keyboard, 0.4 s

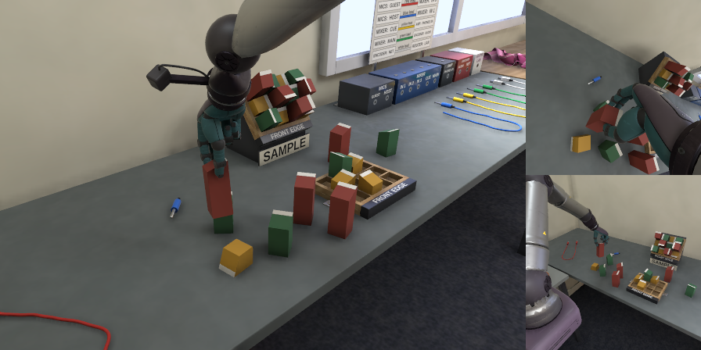R -82 331 670, 5 99 -11, -34 12 93, 33, tips 15 23 124, 24 71 125, 6 71 125, -10 42 56, -22 42 51. Base. Camera 502, 0 46 89, 100 0 0

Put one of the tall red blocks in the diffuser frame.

> d33 r14 w31 k3 q16 l2 x15
